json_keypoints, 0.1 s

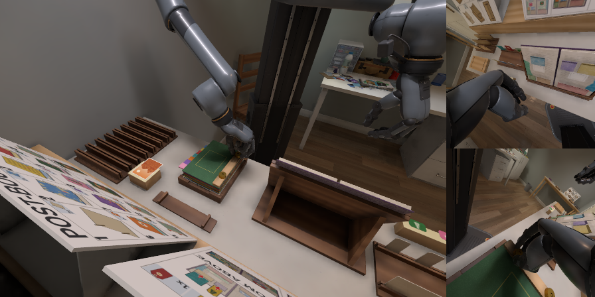R 176 -205 81, -1 1 -100, 23 97 0, 14, tips 17 31 123, 25 60 125, 6 61 124, -14 43 57. L 306 85 271, -44 -8 -90, -83 -34 44, 10, tips 17 -33 124, 25 -60 124, 6 -61 125, -14 -61 121. Base. Camera 676 -337 513, -76 12 -64, 9 99 8
{"right": {"points": [176.7, -205.6, 200.9, 171.9, -221.1, 80.8, 179.6, -188.4, 81.0], "thumb": [16.7, 30.8, 123.0], "index": [24.7, 60.2, 124.8], "middle": [5.6, 61.4, 124.1], "ring": [-13.5, 42.6, 56.6]}, "left": {"points": [358.8, 95.4, 378.5, 293.8, 80.1, 277.6, 319.0, 90.5, 264.3], "thumb": [16.6, -33.3, 123.8], "index": [24.7, -59.8, 124.4], "middle": [5.6, -60.6, 124.8], "ring": [-13.8, -61.0, 121.2]}, "base": [0.0, 0.0, 0.000]}

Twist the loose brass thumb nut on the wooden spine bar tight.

{"right": {"points": [176.5, -203.4, 201.3, 171.2, -210.9, 81.2, 182.6, -194.3, 81.4], "thumb": [18.1, 39.7, 120.9], "index": [24.7, 54.8, 123.3], "middle": [5.6, 56.9, 122.3], "ring": [-13.4, 42.5, 56.8]}, "left": {"points": [358.8, 95.8, 378.7, 293.8, 80.3, 277.8, 319.2, 90.9, 264.5], "thumb": [16.3, -33.4, 123.6], "index": [24.3, -60.0, 124.4], "middle": [5.6, -59.8, 124.1], "ring": [-13.4, -60.9, 121.2]}, "base": [0.0, -0.3, 0.000]}
